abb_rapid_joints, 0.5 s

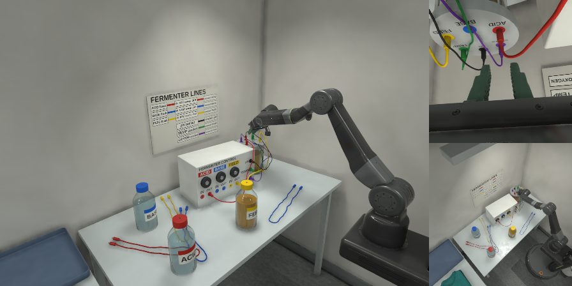R joints 4 49 54 -18 30 -156, 851 -154 1062, 71 -21 -67, 28 96 -1, 27. Torso joints 430. Base. Camera -115 1044 1537, 70 -64 -33, -68 -73 -3
MoveAbsJ [4.1,49.5,54.3,-18.2,30.5,-156.2], vmax, fine, tool0;
g_MoveTo 27.1;
Set_torso [430.0];
Set_base [0.0,0.0,0.0];

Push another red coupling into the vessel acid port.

MoveAbsJ [7.4,55.4,50.6,-17.2,30.4,-156.5], vmax, fine, tool0;
